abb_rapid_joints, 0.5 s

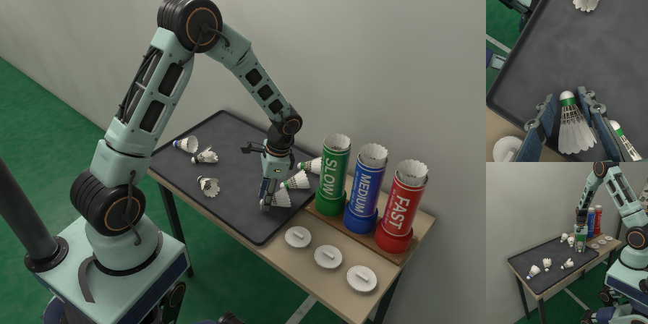R joints 10 38 -10 113 19 41 17, 420 -100 37, -13 16 -98, 79 62 0, 40. Torso joints 280. Camera -214 -517 845, 60 46 -66, 56 -82 -6
MoveAbsJ [10.3,38.1,-10.3,112.7,19.3,41.5,17.0], vmax, fine, tool0;
g_MoveTo 39.7;
Set_torso [279.6];

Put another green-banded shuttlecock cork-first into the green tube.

MoveAbsJ [10.8,39.1,-10.0,112.2,19.5,41.4,16.6], vmax, fine, tool0;
g_MoveTo 20.7;
